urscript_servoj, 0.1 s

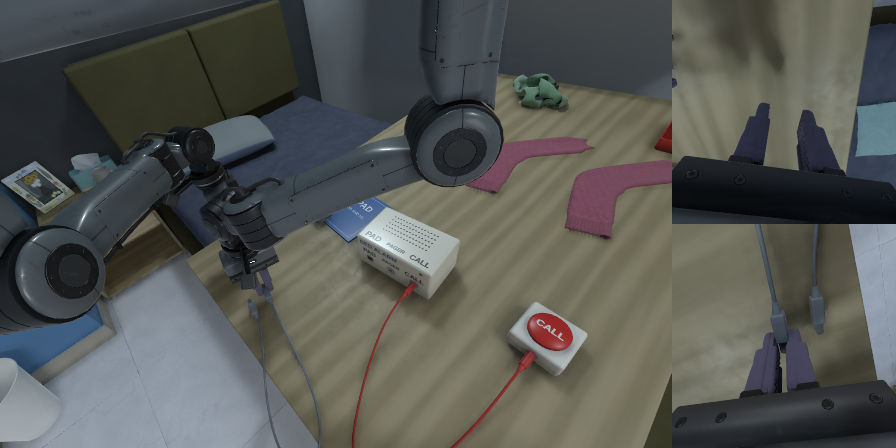R joints -11 2 -67 84 30 -73 29, 145 77 37, 1 4 -100, -14 99 4, 12. L joints -11 1 -16 96 -37 -88 -32, 309 93 90, -6 -5 -100, 99 10 -7, 32. Torso joints 630. Base. Camera -282 -11 559, 70 -16 -70, -36 -92 -15
servoj([-0.1861, 0.0386, -1.1683, 1.4625, 0.5317, -1.2759, 0.5036]) # right
rq_move(223) # right
servoj([-0.1922, 0.0141, -0.2785, 1.6816, -0.6382, -1.5318, -0.5594]) # left
rq_move(169) # left
set_torso([0.630])
set_base([0.000, 0.000, 0.0000])

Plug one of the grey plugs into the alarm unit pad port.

servoj([-0.4129, 0.0830, -0.9163, 1.6566, 0.3425, -1.0867, 0.4990]) # right
rq_move(254) # right
servoj([-0.3071, -0.0292, -0.2534, 1.7886, -0.5897, -1.5768, -0.4796]) # left
set_base([0.000, 0.000, 0.0001])
